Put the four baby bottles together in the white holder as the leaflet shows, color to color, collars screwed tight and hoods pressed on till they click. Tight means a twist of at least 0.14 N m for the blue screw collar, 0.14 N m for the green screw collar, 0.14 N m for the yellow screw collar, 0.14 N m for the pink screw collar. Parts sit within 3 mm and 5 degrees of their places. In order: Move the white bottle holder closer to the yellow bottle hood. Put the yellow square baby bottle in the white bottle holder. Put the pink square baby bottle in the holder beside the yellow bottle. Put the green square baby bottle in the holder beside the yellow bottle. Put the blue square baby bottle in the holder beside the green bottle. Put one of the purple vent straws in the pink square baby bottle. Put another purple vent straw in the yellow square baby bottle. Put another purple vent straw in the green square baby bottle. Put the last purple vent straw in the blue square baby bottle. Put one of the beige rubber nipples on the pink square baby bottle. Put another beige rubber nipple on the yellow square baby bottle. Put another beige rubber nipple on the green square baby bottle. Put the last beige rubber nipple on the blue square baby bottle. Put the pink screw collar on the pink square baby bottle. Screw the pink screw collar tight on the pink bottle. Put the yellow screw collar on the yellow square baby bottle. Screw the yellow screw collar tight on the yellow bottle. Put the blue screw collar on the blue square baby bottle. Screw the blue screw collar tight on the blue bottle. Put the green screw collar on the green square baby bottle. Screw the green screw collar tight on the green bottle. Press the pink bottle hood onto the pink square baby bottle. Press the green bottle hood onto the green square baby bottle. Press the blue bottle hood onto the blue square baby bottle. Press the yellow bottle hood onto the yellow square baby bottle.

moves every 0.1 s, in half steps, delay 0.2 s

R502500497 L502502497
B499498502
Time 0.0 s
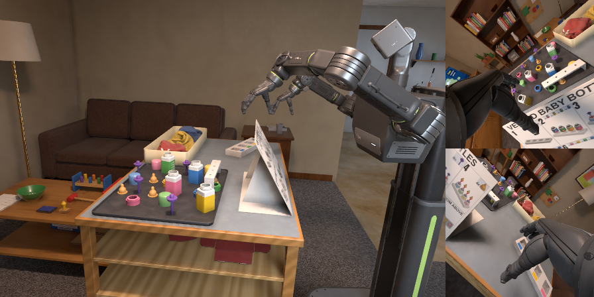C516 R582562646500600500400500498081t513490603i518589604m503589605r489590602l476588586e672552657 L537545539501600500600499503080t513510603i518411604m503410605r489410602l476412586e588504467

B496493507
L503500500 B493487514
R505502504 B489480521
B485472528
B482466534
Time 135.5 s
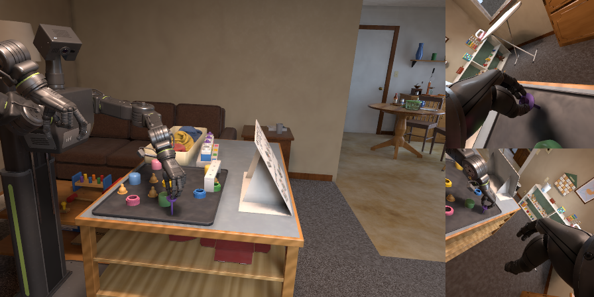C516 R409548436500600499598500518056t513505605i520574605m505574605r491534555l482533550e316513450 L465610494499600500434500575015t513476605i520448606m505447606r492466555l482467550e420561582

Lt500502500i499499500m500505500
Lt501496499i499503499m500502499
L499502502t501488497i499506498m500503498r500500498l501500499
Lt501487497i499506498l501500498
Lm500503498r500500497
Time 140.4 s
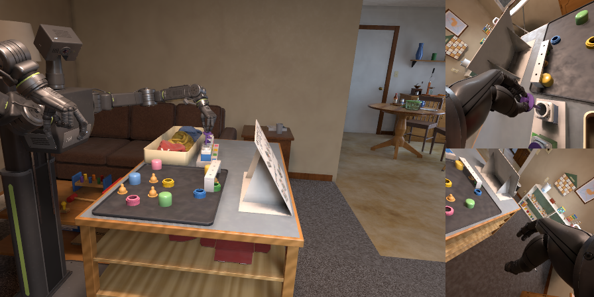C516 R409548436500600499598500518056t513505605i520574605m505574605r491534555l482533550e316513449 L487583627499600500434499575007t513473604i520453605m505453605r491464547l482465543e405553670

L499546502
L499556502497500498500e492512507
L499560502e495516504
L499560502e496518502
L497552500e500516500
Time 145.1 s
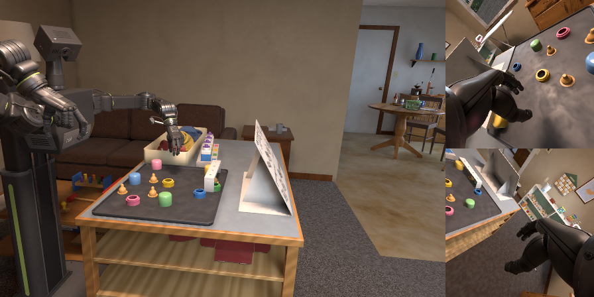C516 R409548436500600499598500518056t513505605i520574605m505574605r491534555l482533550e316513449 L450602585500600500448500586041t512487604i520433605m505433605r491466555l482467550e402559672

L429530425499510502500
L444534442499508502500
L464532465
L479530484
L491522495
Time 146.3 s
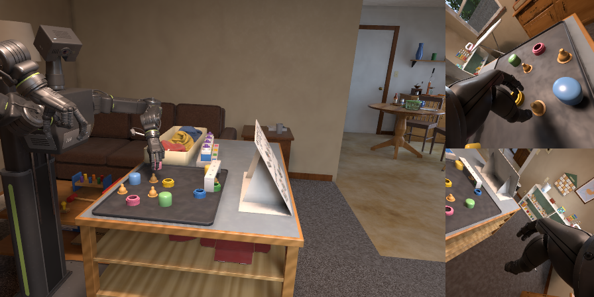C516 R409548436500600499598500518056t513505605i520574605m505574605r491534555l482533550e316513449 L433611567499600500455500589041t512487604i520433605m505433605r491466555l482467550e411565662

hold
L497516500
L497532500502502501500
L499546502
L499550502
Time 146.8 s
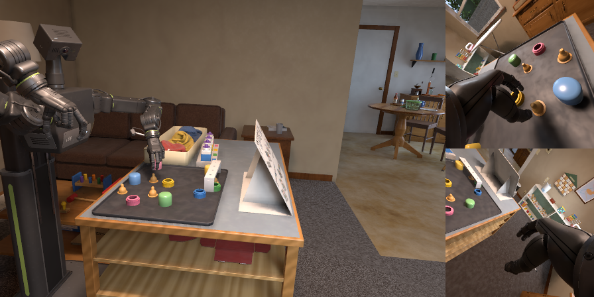C516 R409548436500600499598500518056t513505605i520574605m505574605r491534555l482533550e316513449 L433612567500600500455500589041t512487604i520433605m505433605r491466555l482467550e411565662

L499552502
L499550502
L498544503
L499532502t500496500i500503500m500502500
L499522502t500491500i500508500m500508500
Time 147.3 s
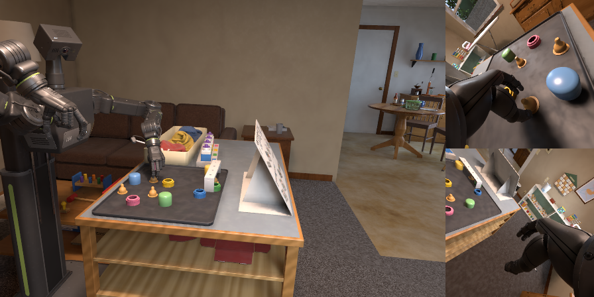C516 R409548436500600499598500518056t513505605i520574605m505574605r491534555l482533550e316513449 L433621567499600501456499590041t512487604i520433605m505433605r491466555l482467550e411569661

L499512502t500488500i500512500m500512500
Lt500489500i500512500m500512500
Lt500499500i500501500m500501500
Lt501494498i499501499m500500499r500500499
Lt502488496i499503498m500503498r500500497l500500498
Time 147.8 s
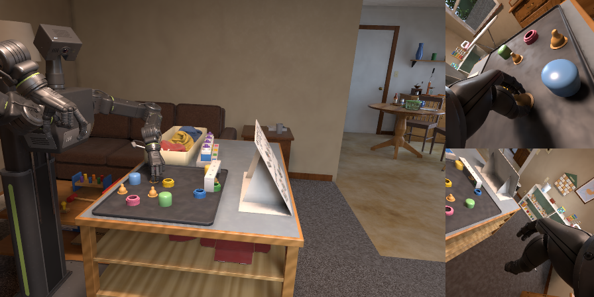C516 R409548436500600499598500518056t513505605i520574605m505574605r491534555l482533550e316513449 L433626567499600500456499590022t512479605i520444606m505443606r491466555l482467550e410572661

Lt502486496i499506498m500505498
Lt501488497i499507498m500506498l501500498
Lt501488497i499509498m500508498r500500498l501500498
Lt500492498i499506499m500506498r500500498
Lr500500498l500500498
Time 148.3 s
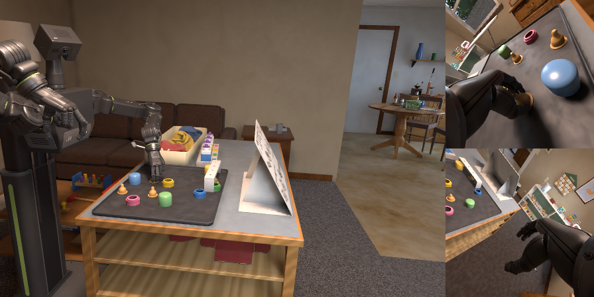C516 R409548436500600499598500518056t513505605i520574605m505574605r491534555l482533550e316513449 L433626567499600500456499590021t513476604i520443605m505442605r491466553l482467548e410572661

Lm500505499r500500498l500500498
Lm500504499r500500498
L500502503
Lr500499498l500499499
hold
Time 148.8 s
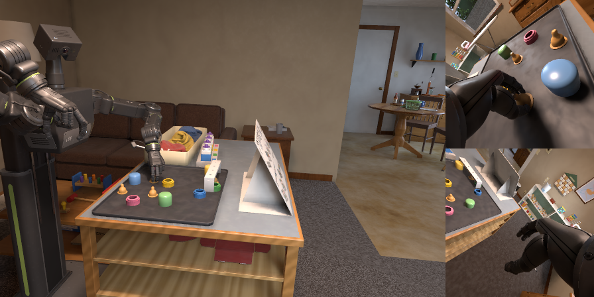C516 R409548436500600499598500518056t513505605i520574605m505574605r491534555l482533550e316513449 L433626567499600500456499590021t513477604i520444605m505443605r492466550l482467545e410572661

hold
L498484503
L498462506
L505432516
L511414531501498498500
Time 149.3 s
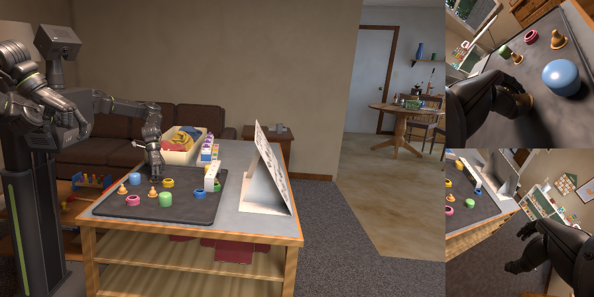C516 R409548436500600499598500518056t513505605i520574605m505574605r491534555l482533550e316513449 L434624567499600500456499590021t513477604i520444605m505443605r492465548l482466544e410570661

L519412550500490500500e478444539
L524420567500480500500t500489497m500506498r500499499l500499499e466446547
L532434580500468500500t500487496i499506498
L536444591500458500500i499507498m500507497
L541456600500454500500
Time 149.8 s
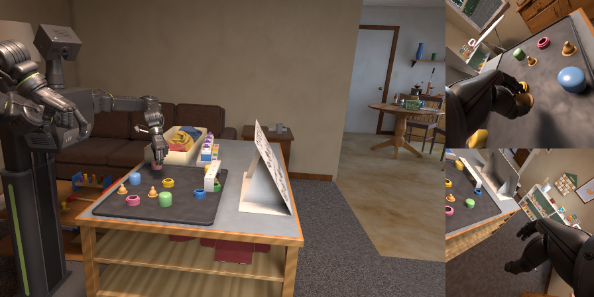C516 R409548436500600500598500518056t513505605i520574605m505574605r491534555l482533550e316513449 L437608575499600500450499586021t512477604i520444605m505443605r492465548l482465543e407562667

L544464607500452500500
L548470615500452500500
L550474622500450500500
L550476625500450500500
L551478627502450501500
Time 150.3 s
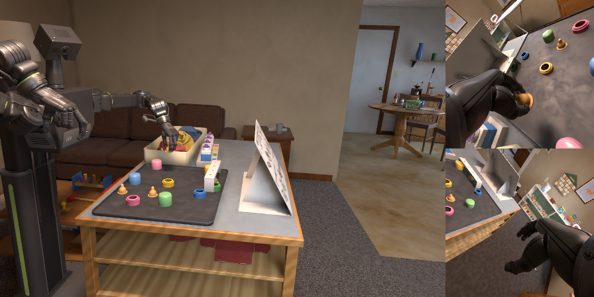C516 R409548436500600500598500518056t513505605i520574605m505574605r491534555l482533550e316513449 L446599597499600500424500565021t512477604i520444605m505443605r492464547l482465543e395557678

L551478627503452500500
L554480627503452500500
L552478626501452498500
L552478626501450498500
L549478626501450498500
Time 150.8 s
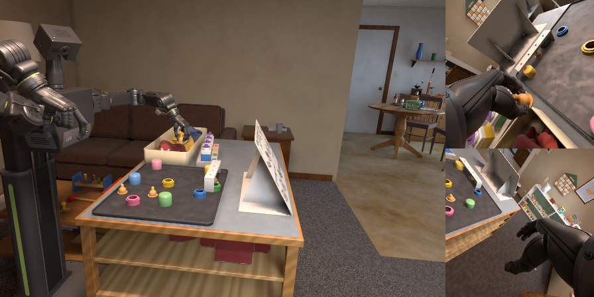C516 R409548436500600499598500518056t513505605i520574605m505574605r491534555l482533550e316513449 L458594623499600499406499535021t512477604i520444605m505443605r492464547l482465543e383555685

L549480626501450498500
L550480625503452500500
Re502498501 L550480625503452500500e507490498
L553478624501452498500e515490494
L552478626501450498500e523490490
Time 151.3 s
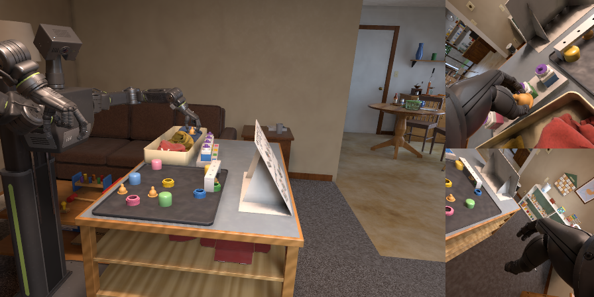C516 R409548436500600499598500518056t513505605i520574605m505574605r491534555l482533550e316513449 L468589649499600499400499500021t512477604i520444605m505443605r492464547l482465543e379554686

L552480626501450498500e530494488
L552482623503450500500e537490481
L550488619503452500500
L547496612503452500500
L543508601503454500500
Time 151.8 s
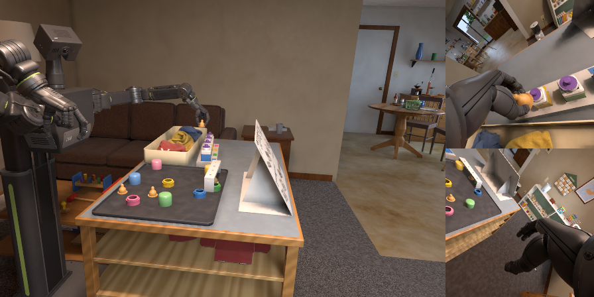C516 R409548436500600499598500518056t513505605i520574605m505574605r491534555l482533550e316513449 L480585678499600498407498463020t512477604i520444605m505443605r492464547l482465543e385552684

L539524591503460500500
L530542569504472498500
L521556549
L512554527
L504544511
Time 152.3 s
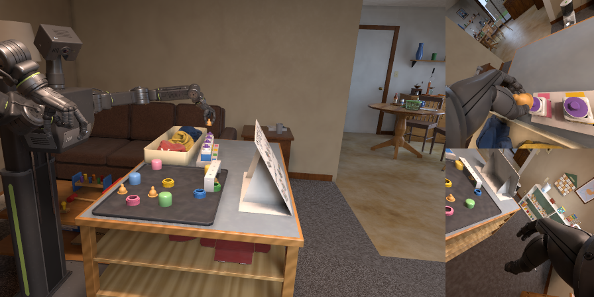C516 R409548436500600499598500518056t513505605i520574605m505574605r491534555l482533550e316513449 L488590695499600499420499441020t512477604i520444605m505443605r492464547l482465543e393553679

L500528503
Lt501492498i500503499m499505498
hold
hold
hold
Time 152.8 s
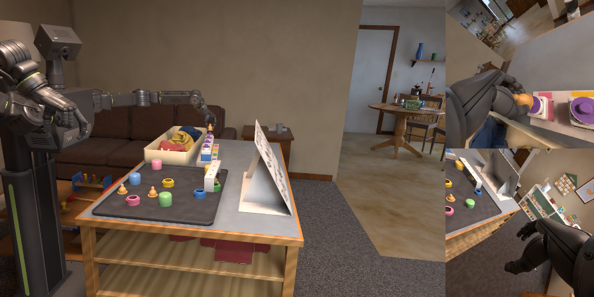C516 R409548436500600499598500518056t513505605i520574605m505574605r491534555l482533550e316513449 L489595697500600500420500440021t512477604i520444605m505443605r492464547l482465543e394555679

hold
L498502499
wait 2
L496508495498500499500
L495516494
L496524495
L497524498
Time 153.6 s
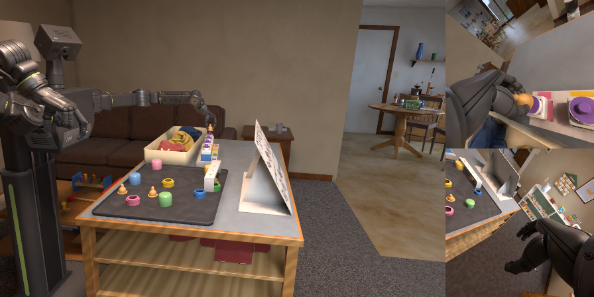C516 R409548436500600499598500518056t513505605i520574605m505574605r491534555l482533550e316513449 L489596696500600499420500440021t513477604i520444605m505443605r492464547l482465543e394555679

L498522499
L498518499
L498512499
hold
hold
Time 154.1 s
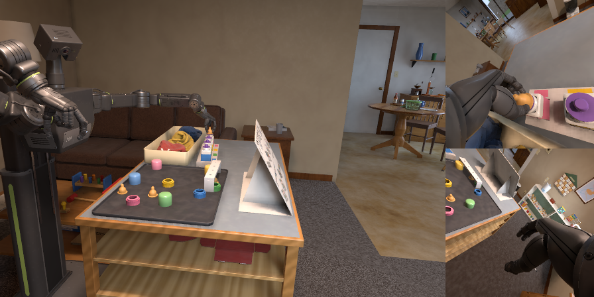C516 R409548436500600499598500518056t513505605i520574605m505574605r491534555l482533550e316513449 L488601696500600499420500440021t513477604i520444605m505443605r492464547l482465543e394557679

L498502499
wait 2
Lt500496499i500502500m500502499
Lt500499500i500500501m500501500
Lt500501500i500499500m500499500
Lt500502500i500498500m500498500
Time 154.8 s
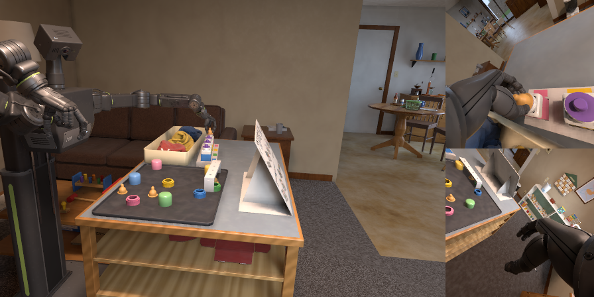C516 R409548436500600499598500518056t513505605i520574605m505574605r491534555l482533550e316513449 L489601696500600499420500440021t513477604i520444605m505443604r492464547l482465543e394557679

Lt500502500i500497499m500498500
Lt500503500i500497500m500497500
Lt500508500i500493500m500493500r500500501l500500502
Li500493500r500502505l500501503
Li500495500m501496500l500502505
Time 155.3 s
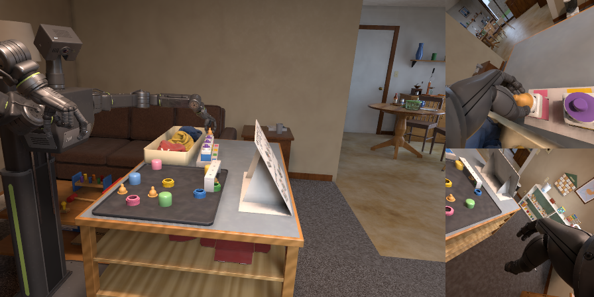C516 R409548436500600499598500518056t513505605i520574605m505574605r491534555l482533550e316513449 L489601696500600499420500440027t512480604i520441605m505440605r492464547l482465543e394557679

Lr500501503
Lr500500502l500500502
Li500499500r500500502l501500501
Ll501500501
Lr500500502l500500501
L498490499l500500501
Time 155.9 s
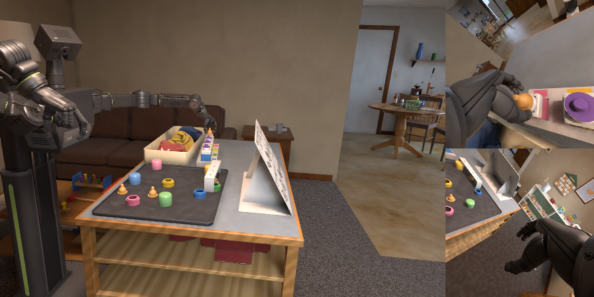C516 R409548436500600499598500518056t513505605i520574605m505574605r491534555l482533550e316513449 L489601696500600499420500440041t512487604i520434605m505434605r492466553l482467548e394557679

L497474500l500500501
L495448491
L488426476
L482422448500508500500
L473436416500524500500
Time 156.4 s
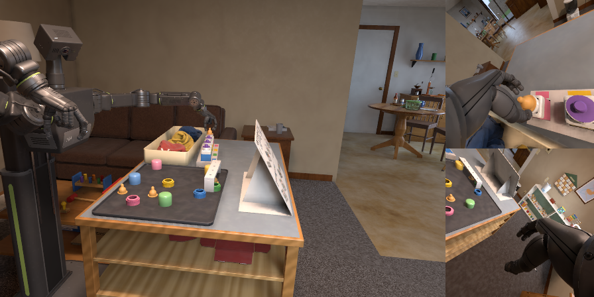C516 R409548436500600499598500518056t513505605i520574605m505574605r491534555l482533550e316513449 L488596695500600499420500440041t512487604i520433605m506434605r492466555l482467550e393556679

L466464390500536500500e467488517
L459490373499540502500e469492517
L457506366499540502500e473496515
L458516361499540502500e483500509
L458520361499540502500
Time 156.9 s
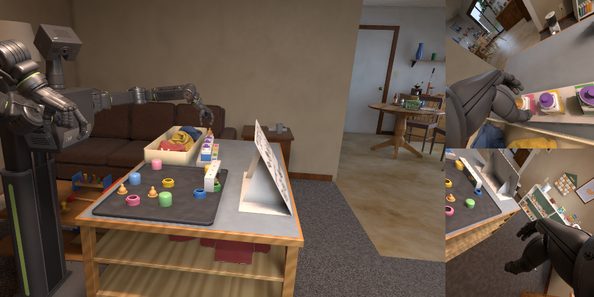C516 R409548436500600499598500518056t513505605i520574605m505574605r491534555l482533550e316513449 L482586673501600500409501459041t512487604i520433605m506434605r492466555l482467550e387553683

L458522361499540502500
L455522362497538500500
L455522362496538502500
L457522363498538503500
L458522364499540502500
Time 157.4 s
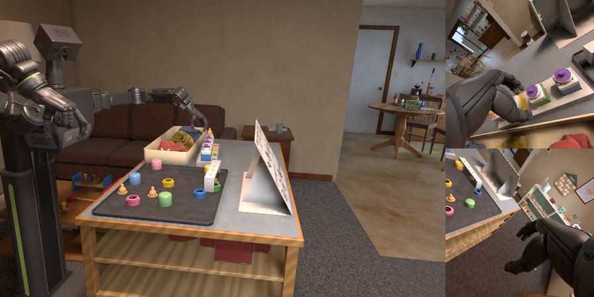C516 R409548436500600499598500518056t513505605i520574605m505574605r491534555l482533550e316513449 L475589647501600500402501482041t512487604i520433605m506434605r492466555l482467550e386554683

L458522364499540502500e536502480
L459524363499538502500e541502476
L459522363499534502500e551500466
L458522361499526502500e560502458
L457522363497520500500
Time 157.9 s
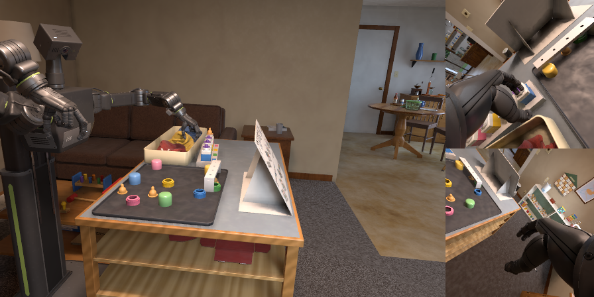C516 R409548436500600499598500518056t513505605i520574605m505574605r491534555l482533550e316513449 L466593619500600500400500509041t512487604i520433605m506434605r492466555l482467550e392555680

L458522364497516500500
L455522365497516500500e572490432
Re500496500 L457522366500514500500e574466421
L457520366500514500500e572450409
L457520366500514500500e569444401
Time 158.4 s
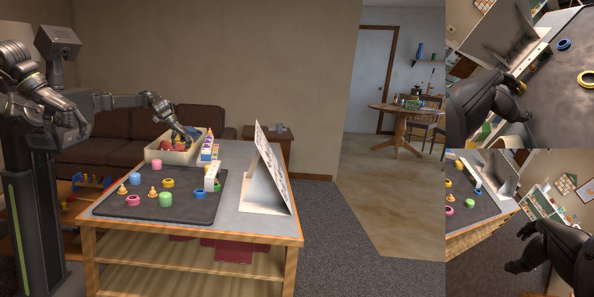C516 R409548436500600499598500518056t513505605i520574605m505574605r491534555l482533550e316513449 L457598587499600499403499524041t512487604i520433605m506434605r492466555l482467550e409554666

L457520366500514500500e564452390
L456522367500514500500e557454380
L456522367500514500500e550466377
L456522367497514500500e539468374
L458520371497514500500e529472374
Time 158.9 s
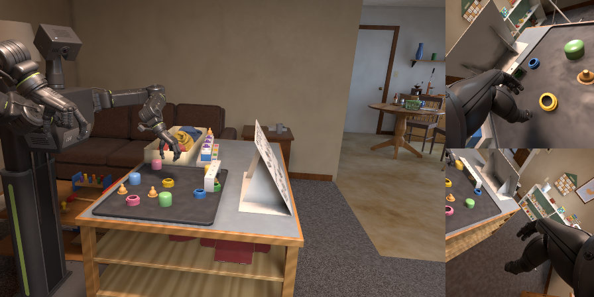C516 R409548436500600499598500518056t513505605i520574605m505574605r491534555l482533550e316513449 L449602559499600500406499534041t512487604i520433605m506434605r492466555l482467550e422545642

L462520382498514499500e520484382
L469520400498508499500e514500397
L475524420498500499500e509514413
L482528445498492499500e504514432
L488530470498484499500e502516451
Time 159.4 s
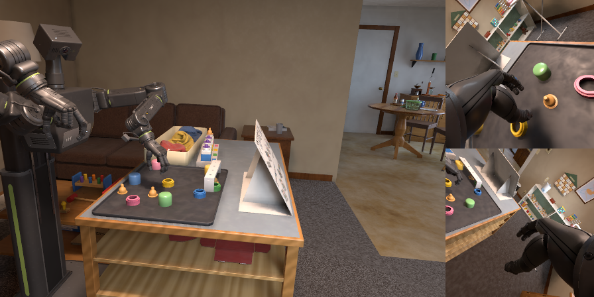C516 R409548436500600499598500518056t513505605i520574605m505574605r491534555l482533550e316513449 L442606537499600500409499540041t512487604i520433605m506434605r492466555l482467550e427542622

L493526487498484499500e500508467
L497516498499488502500e499498482
L499508502500494500500e499492489
Le499494494
hold
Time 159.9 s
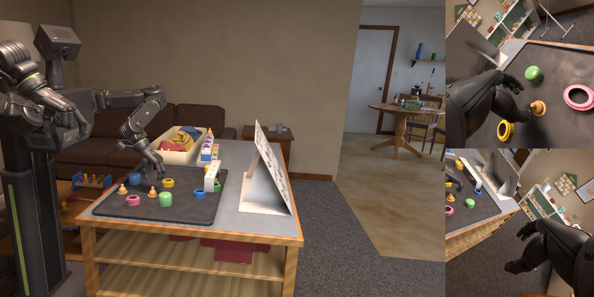C516 R409548436500600499598500518056t513505605i520574605m505574605r491534555l482533550e316513450 L441611531499600500405499532041t512487604i520433605m506434605r492466555l482467550e427545612

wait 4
L499502504
hold
hold
hold
L498516503
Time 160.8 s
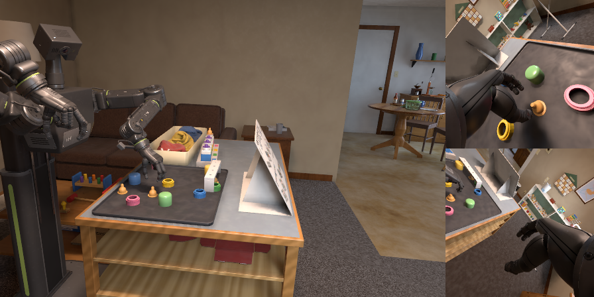C516 R409548436500600499598500518056t513505605i520574605m505574605r491534555l482533550e316513449 L441611531499600500405499532041t512487604i520433605m506434605r492466555l482467550e427544611

L498530503
L498544503
L498550503e502524491
L498552503e502526491
L498552503e500522490
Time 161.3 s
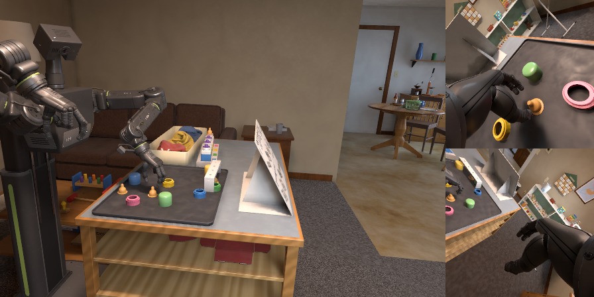C516 R409548436500600499598500518056t513505605i520574605m505574605r491534555l482533550e316513449 L441616531499600500405499532041t512487604i520433605m506434605r492466555l482467550e428547611

L498544503
L499534502t500497500i500503500m500502500
L499520502t500492500i500508500m500508500
Lt500488500i500512500m500511500
Lt500489500i500512500m500511500
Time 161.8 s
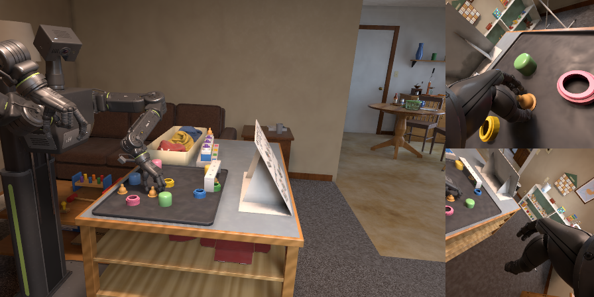C516 R409548436500600499598500518056t513505605i520574605m505574605r491534555l482533550e316513450 L441625532499600500405499532038t512486604i520435605m505435605r492466555l482467550e428552609

Li500505500
Lt501497499i499501499m500500499
Lt502491497i498503498m500501498r500500498l500500498
Lt502487496i498505498m499504498l501500498
Lr500500497
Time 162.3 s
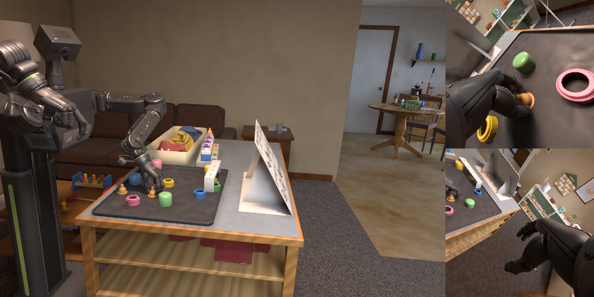C516 R409548436500600499598500518056t513505605i520574605m505574605r491534555l482533550e316513450 L440626532499600500405499532022t512478604i520443605m506444605r492466555l482467550e428553609

Lt501488497i499509498m500507498l501500498
Lm500506498r500500498
L498492503r500500498l500500498
L499474504r500500498l500500498
L504452518
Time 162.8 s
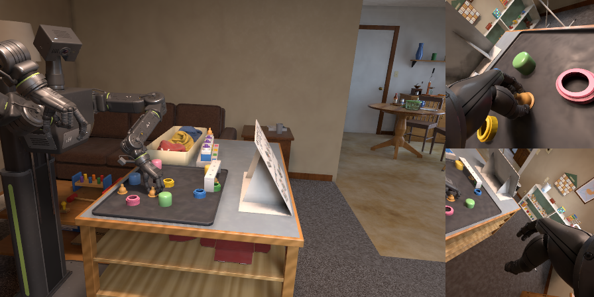C516 R409548436500600499598500518056t513505605i520574605m505574605r491534555l482533550e316513450 L440625532499600500405499532020t513477604i520444605m505445604r492466551l483467546e428553609

L511432541r500500498l500500498
L522426570e495442579
L531432597e488442604
L538446618t500487496r500499499l500499499e480454621
L541460627e471466629
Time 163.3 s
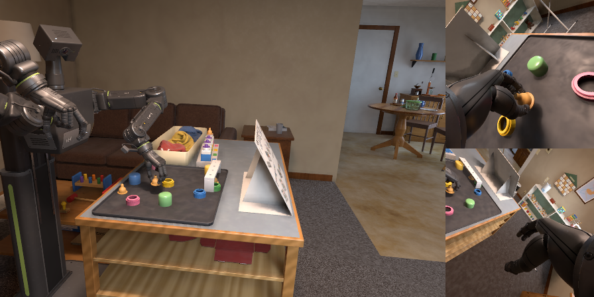C516 R409548436500600500598500518056t513505605i520574605m505574605r491534555l482533550e316513450 L443614539500600499405500532020t513477604i520444605m505445604r492467549l482467544e428547616

L541468633e461474629
L545472635e452480627
L545472635t502487497r499499499l500499500e443484623
L543474634e438486614
L543476634500498500500
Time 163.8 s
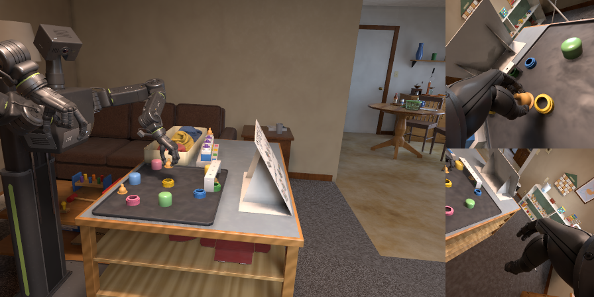C516 R409548436500600500598500518056t513505605i520574605m505574605r491534555l482533550e316513449 L452606565500600499405500532020t511477604i520444605m505445604r492466548l482466543e421540642

L543476634
L544476633
L544474633
L543474631e432502566
L543476631
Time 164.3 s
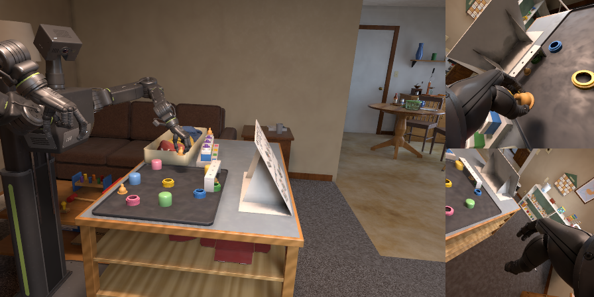C516 R409548436500600500598500518056t513505605i520574605m505574605r491534555l482533550e316513449 L461600592499600499405500531020t512477604i520444605m505445604r491465547l482465543e407539665

L541476633
L543476634
L543474634
L543476634
L541476633e470506520
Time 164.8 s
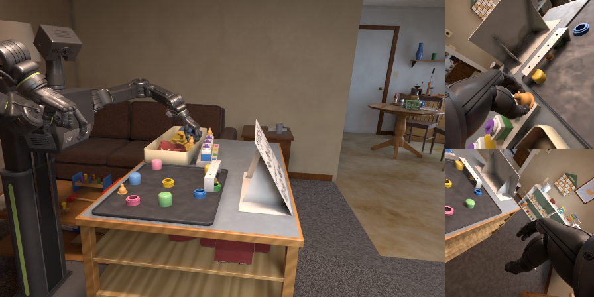C516 R409548436500600499598500518056t513505605i520574605m505574605r491534555l482533550e316513449 L471595620499600499405500531020t512477604i520444605m505445604r491465547l482465543e394542677

L541476633e480502513
L541476633e491498505
L541476633
L543480631
L542490629
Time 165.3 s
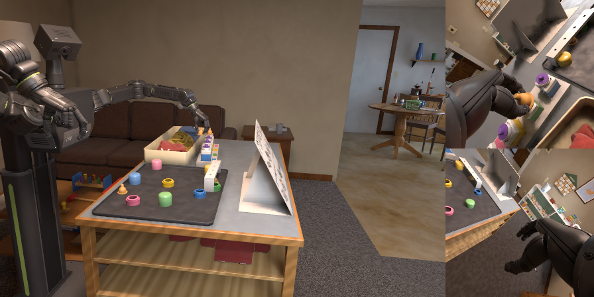C516 R409548436500600499598500518056t513505605i520574605m505574605r491534555l482533550e316513449 L480590648499600499405499531020t512477604i520444605m505445604r491465547l482465543e388544681

L537508612
L527532586
L516544555
L508542529
L503532512
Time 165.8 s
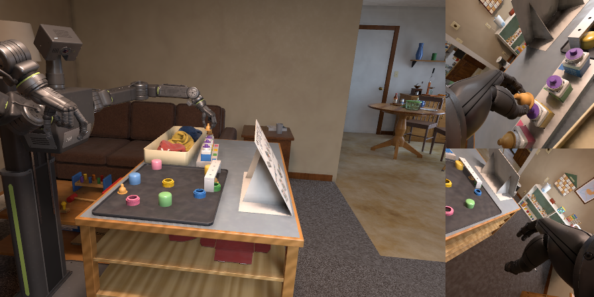C516 R409548436500600499598500518056t513505605i520574605m505574605r491534555l482533550e316513449 L488590671499600499405499531020t512477604i520444605m505445604r491465547l482465543e392545680

L499520504t501489497i500506499m500503499r500499500
L497510500t501492498i500505499m500502500
hold
Lm500503499
hold
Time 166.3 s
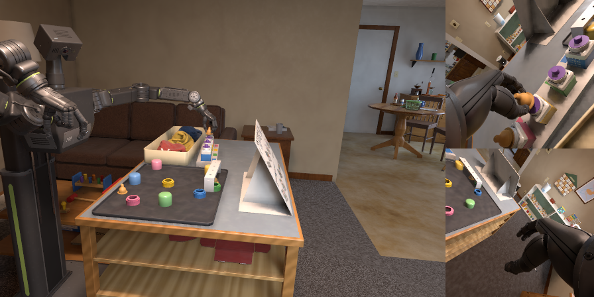C516 R409548436500600499598500518056t513505605i520574605m505574605r491534555l482533550e316513449 L488595674499600499405500531020t512477604i521443605m505444605r491464547l482465543e393548679

hold
hold
hold
L497500498
hold
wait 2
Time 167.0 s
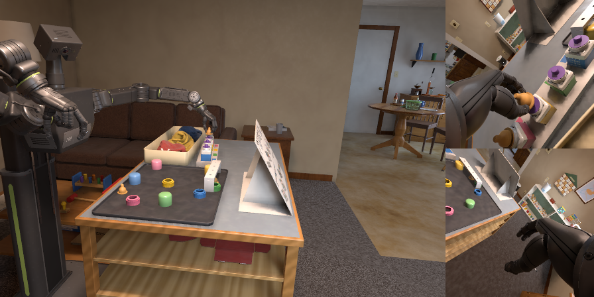C516 R409548436500600499598500518056t513505605i520574605m505574605r491534555l482533550e316513449 L488595673499600499405500531020t512477604i521443605m505444605r491464547l482465543e393548679

L499510502498500499500
L498518503494500498500
L496524505
L495524504
L496522502
L497518500
